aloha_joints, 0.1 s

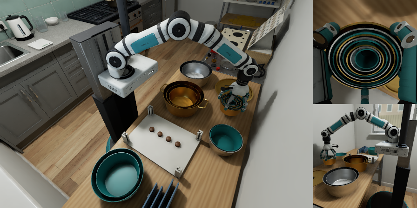R joints -29 56 67 0 57 -53, 653 328 116, 0 0 -100, 15 99 0, 141, tips 0 -79 148, 74 -24 147, 47 63 147, -46 63 147, -75 -25 147. Torso joints 763. Base. Camera 706 -472 835, -43 52 -74, 79 61 -3
[-0.503, 0.973, 1.171, 0.003, 0.995, -0.917, 0.89, 0.000, -0.079, 0.148, 0.074, -0.024, 0.147, 0.047, 0.063, 0.147, -0.046, 0.063, 0.147, -0.075, -0.025, 0.147, 0.763, 0.000, 0.000, 0.000]

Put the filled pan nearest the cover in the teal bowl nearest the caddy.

[-0.501, 0.970, 1.174, 0.003, 0.996, -0.915, 0.80, 0.000, -0.042, 0.148, 0.020, -0.009, 0.141, 0.013, 0.018, 0.142, -0.013, 0.018, 0.141, -0.021, -0.006, 0.142, 0.763, 0.000, 0.000, 0.000]
